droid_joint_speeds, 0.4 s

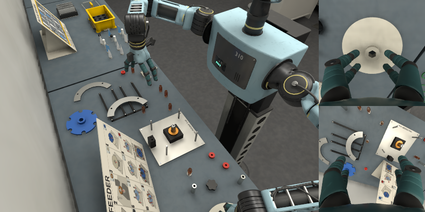R joints 100 58 -81 119 -77 102 133, 399 -201 1151, 0 0 -100, -34 94 0, 112, tips 19 -66 131, 19 66 131, -19 66 131, -19 -66 131. L joints 47 87 -72 112 78 -68 -50, 369 408 906, 0 0 -100, -22 97 0, 53, tips 19 35 131, 19 -35 131, -19 -35 131, -19 35 131. Torso joints 780. Base. Camera 666 448 1753, -31 -57 -76, -87 49 -2

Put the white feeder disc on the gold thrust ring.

[0.00, 0.00, 0.00, 0.00, 0.00, 0.00, 0.00, 0.00, 0.000, 0.000, 0.000, 0.000, 0.000, 0.000, 0.000, 0.000, 0.000, 0.000, 0.000, 0.000, -0.03, -0.02, -0.02, -0.02, -0.03, 0.04, 0.00, 0.52, 0.000, 0.000, 0.000, 0.000, 0.000, 0.000, 0.000, 0.000, 0.000, 0.000, 0.000, 0.000, 0.000, 0.000, 0.000, 0.000]
